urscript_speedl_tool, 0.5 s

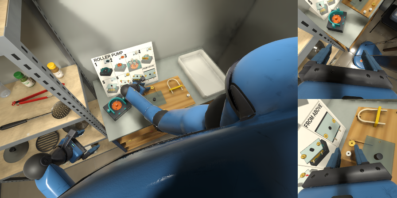R -21 836 546, 49 66 56, 75 0 -66, 43. L -282 657 129, 27 82 51, 75 15 -64, 94. Camera 912, 0 88 47, 100 0 0

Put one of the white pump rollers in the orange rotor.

speedl(in_tool([-0.012, -0.001, 0.022, 0.00, 0.00, 0.00]), a=5) # right
rq_move(154) # right
speedl(in_tool([0.000, 0.000, 0.000, 0.00, 0.00, 0.00]), a=5) # left
rq_move(0) # left
